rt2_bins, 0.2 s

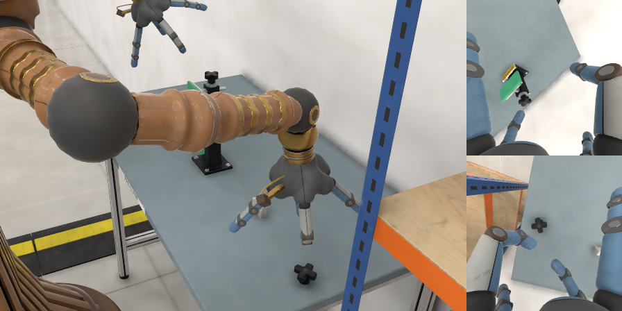R 577 -573 135, 15 -1 -99, 44 90 6, 48, tips 0 -33 163, 146 0 158, 0 34 162, -140 0 163. L 619 294 269, 54 6 -84, -2 100 6, 141, tips 0 81 179, 146 0 157, 0 -80 179, -146 0 157. Base. Camera 45 -1270 826, 39 76 -52, 89 -45 2

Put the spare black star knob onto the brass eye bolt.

0 127 114 107 130 144 147 192 128 128 128 128 128 128 128 128 128 128 128 128 128 128 128 128 128 128 70 128 128 128 128 128 128 128 128 128 128 128 128 128 128 128
